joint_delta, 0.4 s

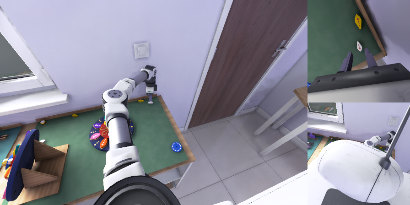R joints -8 89 102 52 84 79 67, 884 -211 826, 2 0 -100, 93 -36 2, 36. Torso joints 642. Base. Camera 247 -26 1436, 67 -22 -71, -31 -95 0

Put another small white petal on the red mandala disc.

R517485500463496498493500 B500500500
